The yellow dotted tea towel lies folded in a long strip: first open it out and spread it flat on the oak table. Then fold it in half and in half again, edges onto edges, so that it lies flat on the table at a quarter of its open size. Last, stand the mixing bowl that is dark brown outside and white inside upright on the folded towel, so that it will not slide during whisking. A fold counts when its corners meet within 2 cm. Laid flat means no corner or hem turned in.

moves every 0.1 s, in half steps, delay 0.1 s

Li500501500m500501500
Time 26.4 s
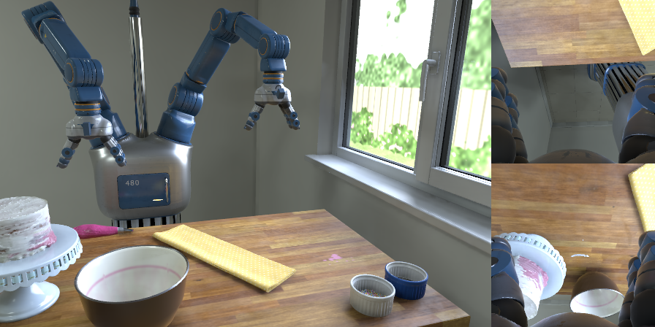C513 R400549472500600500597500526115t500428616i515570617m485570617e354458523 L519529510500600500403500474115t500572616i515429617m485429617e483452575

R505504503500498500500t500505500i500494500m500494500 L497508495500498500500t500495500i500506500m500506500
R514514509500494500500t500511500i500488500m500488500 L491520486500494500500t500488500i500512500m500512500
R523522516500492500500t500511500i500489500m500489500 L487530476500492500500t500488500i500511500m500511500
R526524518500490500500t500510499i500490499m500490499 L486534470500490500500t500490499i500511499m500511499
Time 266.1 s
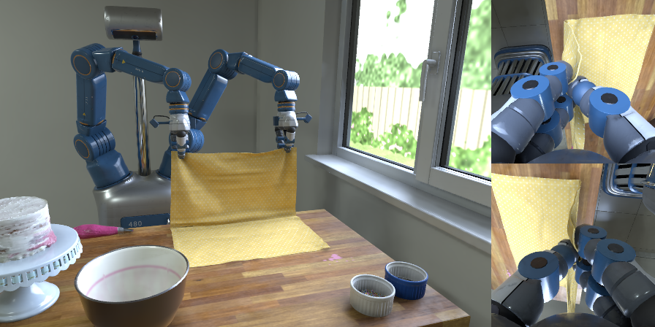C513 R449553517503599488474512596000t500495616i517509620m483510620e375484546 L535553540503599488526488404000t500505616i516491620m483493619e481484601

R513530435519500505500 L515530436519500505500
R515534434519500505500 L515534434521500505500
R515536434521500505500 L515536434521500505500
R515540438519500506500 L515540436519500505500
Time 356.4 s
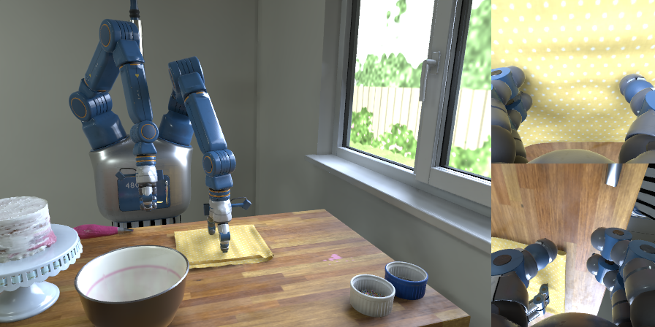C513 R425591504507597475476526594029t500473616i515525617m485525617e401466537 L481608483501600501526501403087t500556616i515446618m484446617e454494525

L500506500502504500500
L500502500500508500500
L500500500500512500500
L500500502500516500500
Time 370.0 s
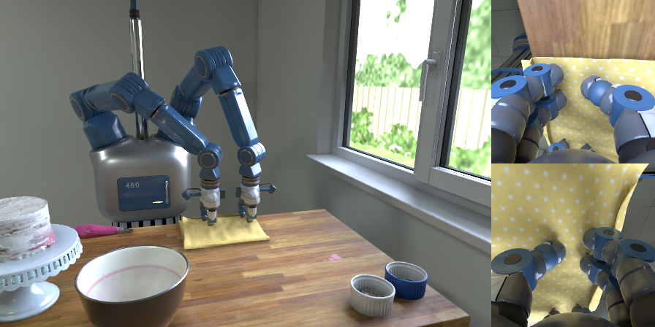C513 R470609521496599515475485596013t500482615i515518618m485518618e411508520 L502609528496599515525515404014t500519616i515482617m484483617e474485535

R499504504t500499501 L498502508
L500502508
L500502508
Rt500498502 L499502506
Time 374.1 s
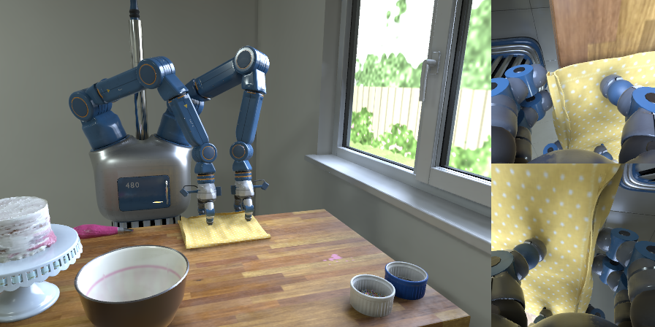C513 R468612529506597477476524594044t500463616i515530617m485530617e426492546 L500612538506597479525478406046t500537616i516468617m485468618e505483565

R497488512 L498488510i500501500
R496484516 L497484514
R499472512i500504500m500505500 L497474512
R499466506t500499500i500506500m500506500 L499466506i500496501m500497500
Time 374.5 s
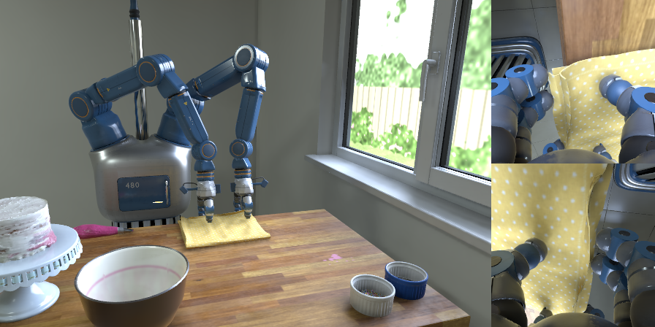C513 R467610531506597478476523594043t500464616i515530617m485530618e426490547 L499609540506598479525478406045t500536616i516468617m485468618e504481567

R498476500 L498476501t500503500i500494501m500494500
R498492500
Rt500499500
hold
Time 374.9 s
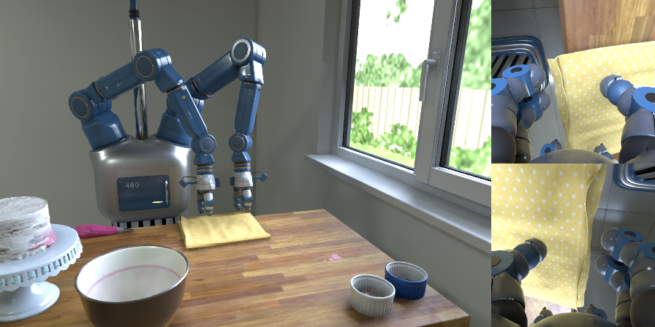C513 R467605532506597478476523594049t500463616i515535617m485535618e424486547 L499605541506598479525478406051t500538616i516465618m485464618e502476568

hold
R500498498506500501500t500503500i500498500m500497500 L500498498506500501500t500496500i500504500m500504500
R501496494510500502500t500509500i500492500m500491500 L501496496510500502500t500491500i500509500m500510500
R500496490514500503500t500512500i500489500m500487500 L502496492514500503500t500487500i500513500m500513500
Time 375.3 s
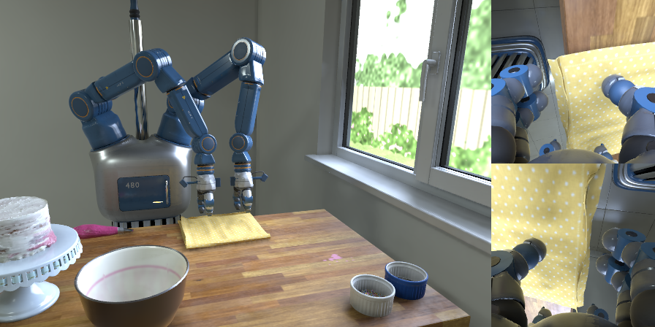C513 R467605532505598479476521595049t500463616i515536617m485535618e423486545 L499605541505598481525480405052t500538616i516464618m485463618e501476567

R502494492516500504500t500512500i500489500m500487500 L502494492516500504500t500487500i500513500m500513500
R502492492518500504500t500511500i500488500m500488499 L502492490516500504500t500489499i500511499m500511499
R502492490519500505500t500506500i500492500m500493499 L500494490518500504500t500493497i500507497m500507497
R503496488519500505500t500505500m500495500 L501496488519500505500t500497499i500503499m500503499
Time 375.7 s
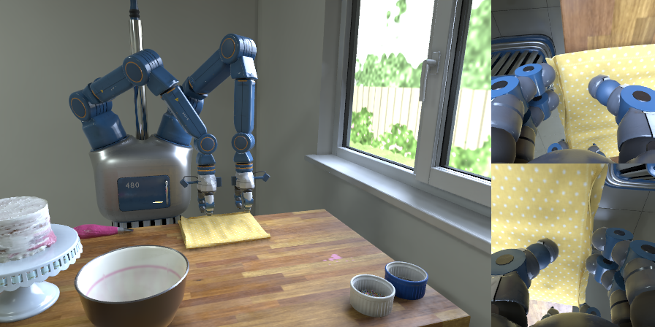C513 R468603530503600490475510596025t500476616i515525618m485522618e418489535 L500603539503600491525491404026t500525616i516476618m485476618e491473556

R503498488518500504500t500502499i500499499m500498499 L503496486519500505500t500498499i500502499m500502499
R503502486515500506500t500506497i500496498m500495498 L506498485516500504500t500491496i500508497m500508497
R506504485513500505500t500502499i500499499m500499499 L506504485514500503500t500484490i500514493m500514493
R506512485512500503500t500504498i500497499m500497499 L504514482512500503500t500500501i500501501m500501501
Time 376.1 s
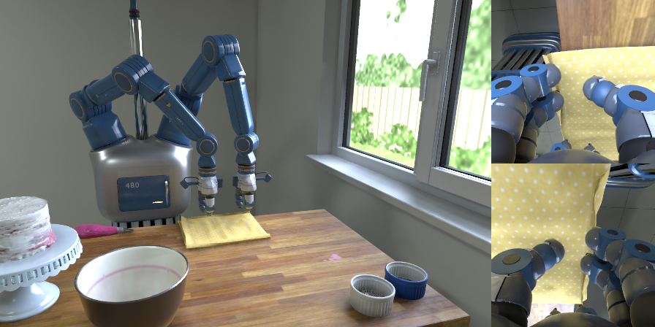C513 R468603527499600504475496597015t500481615i515520617m485518617e413495526 L500603535499600504525504403016t500520614i516481616m485481616e478475544

R504520482510500502500t500506497i500495498m500495498 L505520481508500502500t500501501i500500501m500500501
R502522484t500507497i500494498m500494498 L504520484506500501500t500508506i500495504m500495504
R503516488502500500500t500504498m500496498 L502516490t500501501i500500501m500500501
R501508494t500494503i500502502m500504502 L501508496t500494497i500506497m500506497
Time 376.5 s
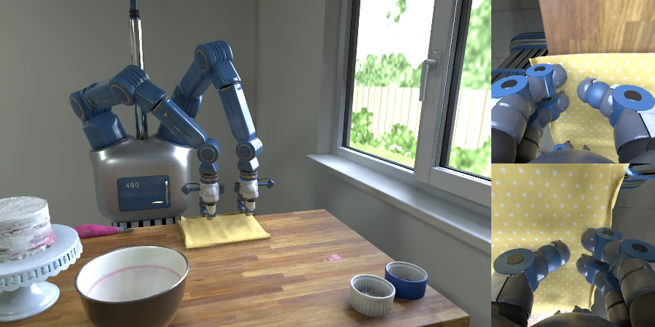C513 R469607524497599511475489596005t500487613i515516615m485513615e412503522 L501606532498599511525512404008t500516613i516485616m485485616e474482537

R500502500 Lt500502502i500498501m500498501
hold
Lt500505503
R500500500 L500502500
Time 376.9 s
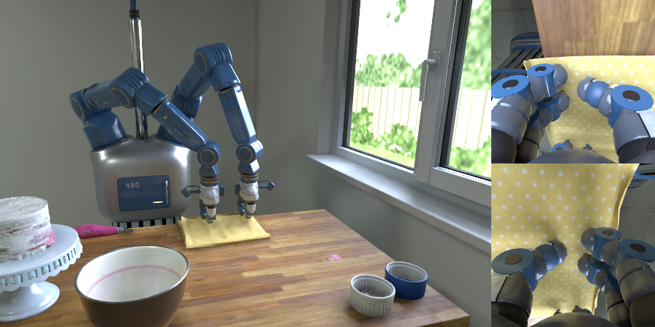C513 R470608523497599511475489596011t500482615i515517617m485516617e412504522 L502607531497599511525512404009t500517615i516485616m485485616e474483536

R500504500 L500506500
R500508500 L500508502
R500508500 L500508502
R500506502 L500506500
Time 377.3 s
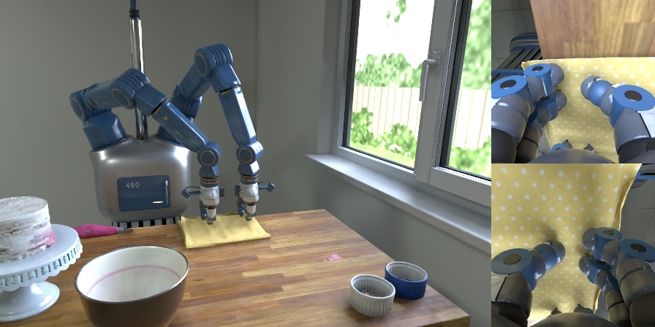C513 R470609523497599511475489596013t500481616i515517617m485517617e412505522 L502609531497599511525512404014t500519616i516483617m485483617e474484536

hold
Rt500499501 L500504502
hold
Lt500502501
Rt500495501i500504500m500504500 Lt500505501i500497500m500497500
R499502506498500500500t500488501i500509500m500509500 L499502506498500500500t500512501i500491500m500491500
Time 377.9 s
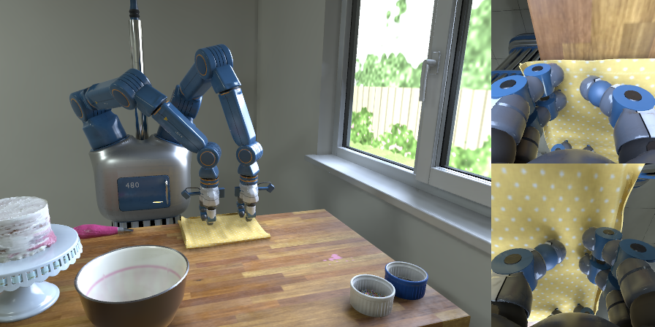C513 R470609523497599511475489596013t500482615i515517617m485517617e412505522 L502609531498599511525511404013t500518615i516483617m485482617e474484536

R498502508496500499500t500480500i500514500m500514500 L498502508494500499500t500520500i500486500m500486500
R498504510494500499500t500474499i500518500m500518500 L498504508494500499500t500527499i500482500m500482500
R498504510494500499500t500472498i500516500m500517500 L499504506496500499500t500531497i500481500m500481500
R498506508492500498500t500477497 L498504508496500499500t500527497
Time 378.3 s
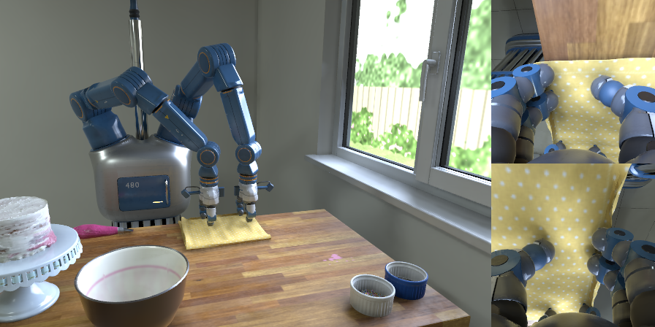C513 R469609524498600508475492597038t500468615i515529617m485528617e413503523 L501609532499600508525508404038t500532615i516471617m485471617e477483538

R498506508486500497500t500483498 L498504508494500499500t500520497
R498508510481500495500t500491499 L500506508488500497500
R497506512477500495500t500497500 L498506510482500496500t500505500
R498506508473500492500t500509502 L497506512479500495500t500493503
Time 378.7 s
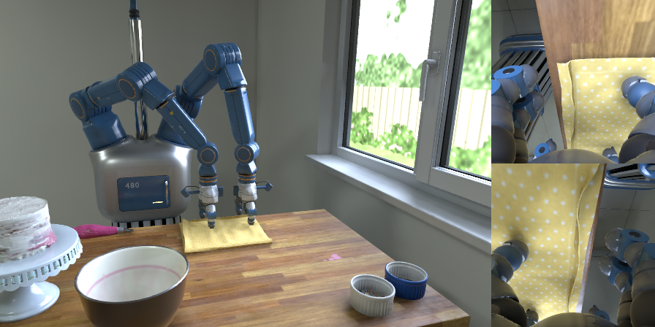C513 R469611526500600498475502597071t500446613i515539617m485540617e417499528 L501610533500600502525502403077t500558612i516458617m485458617e482481542

R499506504473500492500t500512503 L498506510477500495500t500487504
R500506500479500495500t500511502 L501506504477500495500t500487503
R501504496484500496500 L502504499479500495500
R502502492 L501502494484500496500t500494501
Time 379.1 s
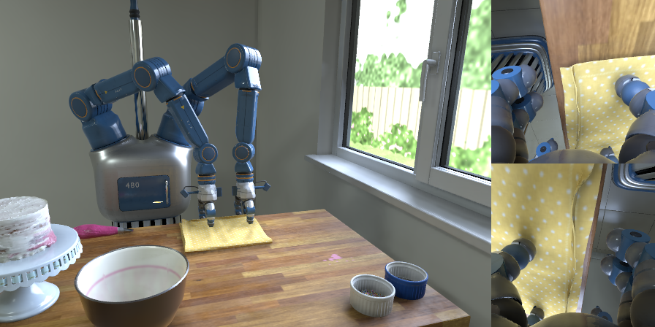C513 R469612527505598479476521595063t500455615i515540617m485540617e425493542 L501612535504599486525485404069t500549615i516457617m485457617e499482558

R500502492 L500502492490500498500
R500500492502500500500 L500502492t500498500
R502500492504500501500 L501502494
L501502494504500501500
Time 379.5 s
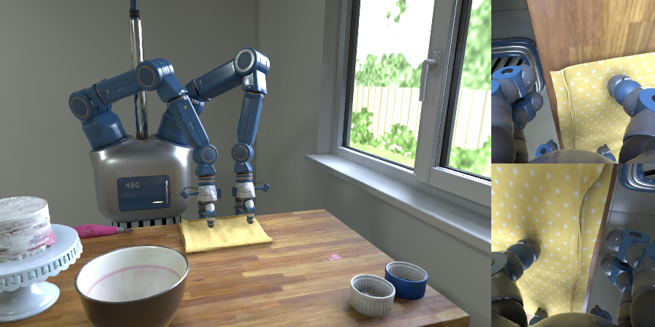C513 R469612525506597477476524594060t500458615i515540617m485540617e426494544 L501612534506597478525477406064t500544616i516457617m485457617e505485564

L501500494t500501500
Rt500501501
hold
hold
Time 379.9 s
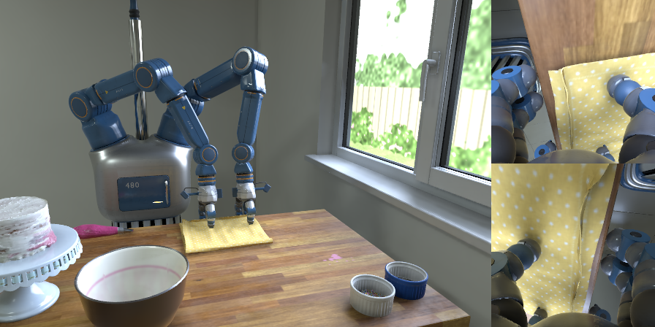C513 R469612525506597478476523594059t500458616i515540617m485540617e425494542 L501612533506598479525478406064t500544616i516457617m485457617e504484562

hold
R499500504 L500500502
R498500508 L499500506
R497500514 L497500512
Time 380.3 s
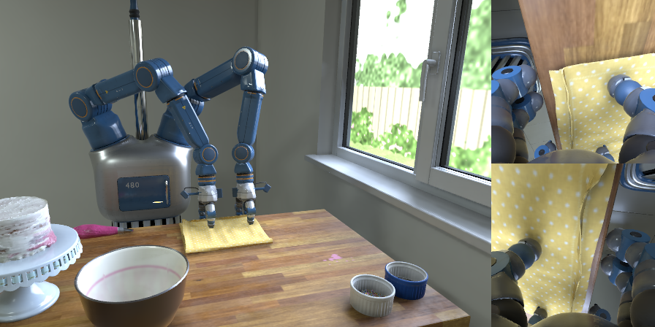C513 R469612525506597477476523594059t500458616i515540617m485540617e425494543 L501612533506598479525478406064t500544616i516457617m485457617e504484562

R494500517 L495500519
R493502521 L493500521
R495502521 L494500519
R496500516 L497500514
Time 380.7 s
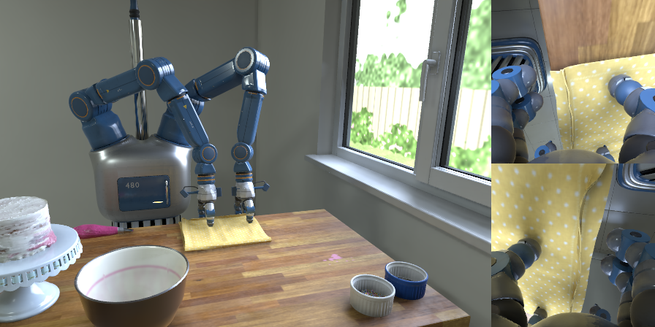C513 R468612528506597477476523594059t500458616i515540617m485540617e426493545 L500612536506598479525479406065t500545616i516457617m485457617e505484565

R498500510t500502499 L498500510
R499496506 L498494508
R499490504 L499488506
R494484507 L497484505e488482497
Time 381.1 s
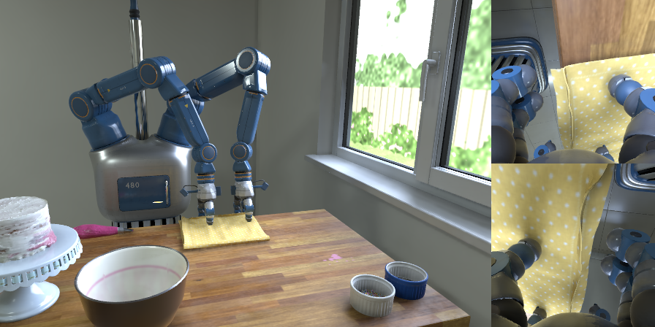C513 R468612531506597478476523594059t500459616i515540617m485540617e426492547 L500612538506598479525479406065t500545616i516457617m485457617e506484567

R492480508t500499500 L490482506e486480497
R491470504 L486472505e485472503
R489466502 L489466502
R492476500 L494476501
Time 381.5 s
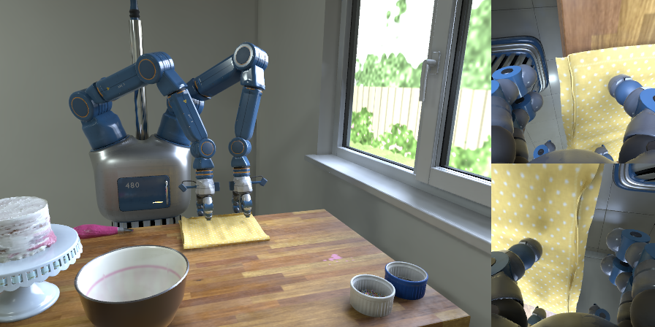C513 R466607532506597478476523594058t500459616i515540617m485540617e425487548 L498607539506598479525478406065t500545616i516457617m485457617e503479567

hold
hold
hold
R500498498506500501500t500502500i500498500m500497500 L499498498506500501500t500497500i500503500m500503500
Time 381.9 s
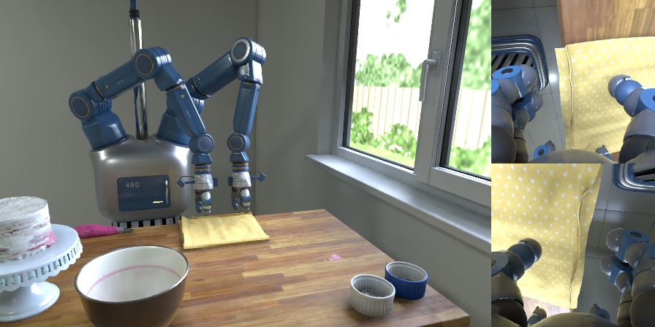C513 R465604532506597478476523594059t500459616i515540617m485540617e423485547 L497604539506598479525479406065t500545616i516457617m485457617e502476567

R499496496510500502500t500508500i500492500m500492500 L499498496510500502500t500492500i500508500m500508500
R498496489511500505500t500512500i500489500m500488500 L498496491512500503500t500488500i500512500m500512500
R500496490511500505500t500512500i500489500m500488500 L498496491512500503500t500488500i500512500m500512500
R500496490514500503500t500512500i500489500m500488500 L500496492513500505500t500488500i500512500m500512500
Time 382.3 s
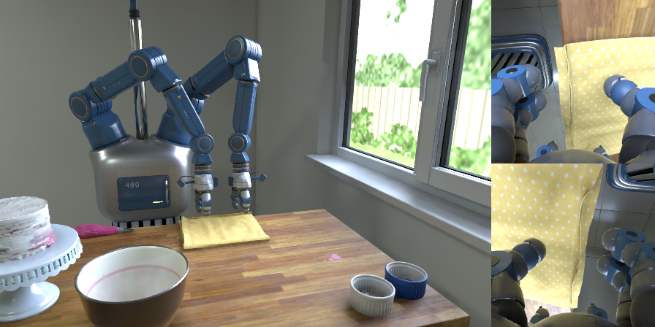C513 R465604531504599483476517595047t500464616i515534617m485535617e420486541 L497604539505599485525485404053t500539616i516463617m485463617e497474562

R498496489516500504500t500512500i500489500m500488500 L500496492515500506500t500488500i500512500m500512500
R499496487516500504500t500507500i500493500m500493500 L498496489516500504500t500487500i500512500m500512500
R499496487518500504500t500506497i500495498m500495498 L497494487516500504500t500496499i500503499m500503499
R501498488518500504500t500502500i500498500m500498500 L499496487516500504500t500489495i500509496m500509496
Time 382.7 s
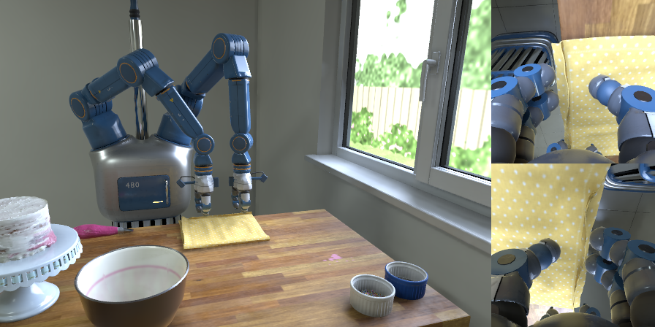C513 R465603528501600494475506597023t500477616i515523617m485522618e415489531 L497603536501600496525496403026t500525616i516476618m485476618e485473550

R501500486516500504500t500501500i500498500m500499500 L501498488514500503500t500497500i500504500m500504500
R499504485512500503500t500508496i500493497m500493497 L503504486514500503500t500494497i500505498m500505498
R499508485512500503500t500501500i500499500m500498500 L504510484512500501500t500489493i500509495m500509495
R502514484510500502500t500501500i500499500m500499500 L502514484508500500500t500502501i500499501m500499501
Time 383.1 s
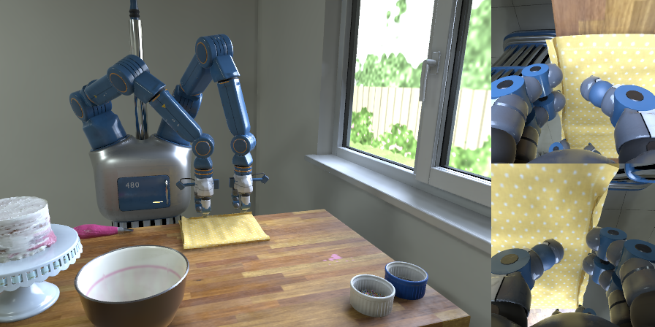C513 R465603525498600506475494597016t500481615i515520616m485520617e411495523 L497603533498600506526507404014t500518614i516482616m485482616e473476540

R504518484506500501500t500506497i500494498m500494497 L501518488506500501500t500498500i500502500m500502500
R504518491504500501500t500498502i500500501m500501501 L502518490t500494497i500506497m500506497
R501514494t500503499i500497499m500496499 L502514492502500500500t500504502i500498501m500498501
R501508496t500496503i500502502m500502502 L501508496t500499500i500501500m500501500
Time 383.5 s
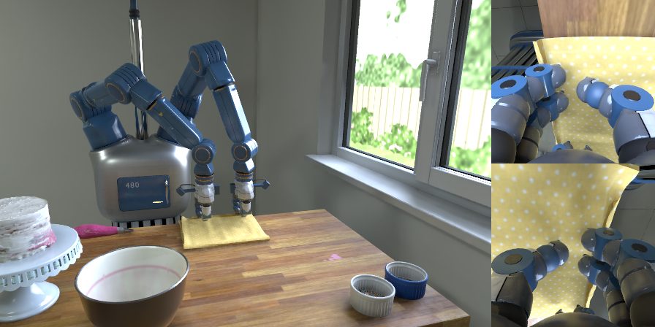C513 R466607522497599511475488596009t500485613i515516616m485516615e410502520 L498607530497599511525512404005t500513612i516486615m485486615e470482535

Rt500501500i500499500m500499500 Lt500507505i500495504m500495504
Rt500497501i500501501m500502501 Lt500501501i500498501m500498501
Rt500498501 Lt500504503i500497502m500497502
Lt500503501
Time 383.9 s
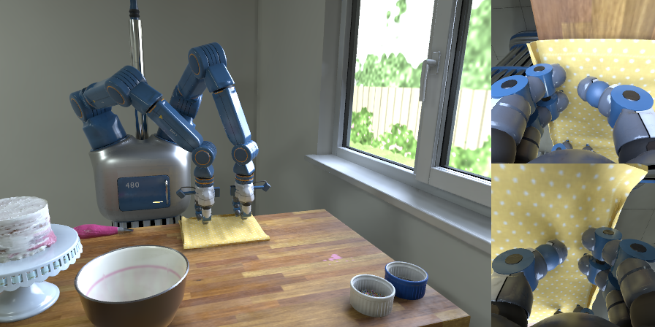C513 R466608521497599512475488596011t500483615i515517617m485516616e410503520 L498608530498599512525512404009t500516615i516484616m485484616e469483534

R498504500 L500504500
R498508500 L500508500
R500508500 L500508502
R502504500 L500504502
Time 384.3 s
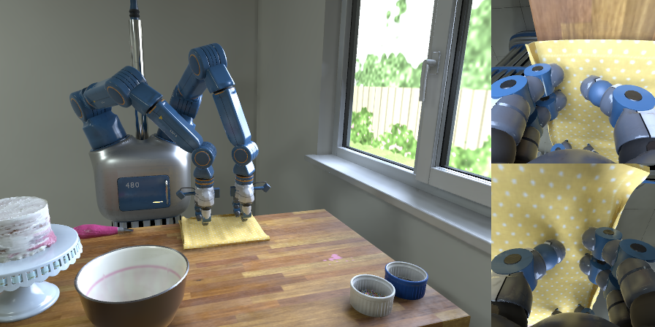C513 R466609521497599512475488596013t500481616i515517617m485517617e410504520 L498609530497599512525512404014t500519616i516483617m485483617e470484534

R500504502 L500502502
Lt500501501
Rt500498501
hold
Rt500494501i500504500m500503500 Lt500504501i500497500m500497500
R498504508498500500500t500487501i500509500m500509500 L499502506498500500500t500511501i500491500m500491500
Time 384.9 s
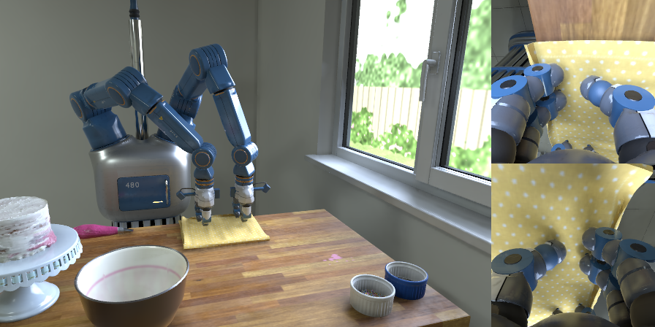C513 R466609521497599511475488596013t500482615i515517617m485517617e410504520 L498609530498599512525512404013t500518616i516483617m485482617e470484534

R497504514494500499500t500485501i500510501m500510501 L497502512494500499500t500515500i500490500m500490500
R497504514492500498500t500485501 L496504516492500498500t500515500
R497504512492500498500t500487501 L497504514492500498500t500512500
R497506512488500497500i500502500m500502500 L497506512488500497500t500509501m500498500
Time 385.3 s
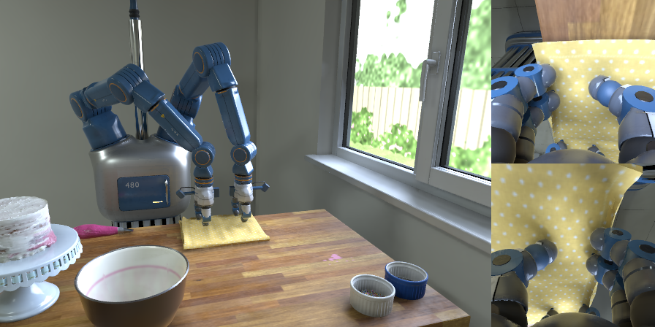C513 R465609524498600507475492597031t500472615i515525617m485526617e411501522 L497609532499600508526508404031t500528615i516475617m485474617e473482537

R496508509482500496500 L498508510482502496500t500506501i500501500m500501500
R498510510479500495500t500499500i500497499m500497499 L497508512479502495500t500497500i500504499m500504499
R498510510477500495500t500507499i500494498m500494498 L497510512477500495500t500489497i500508497m500508497
R498508508479500495500t500513496i500490496m500490496 L498508508479500495500t500483494i500511495m500511495
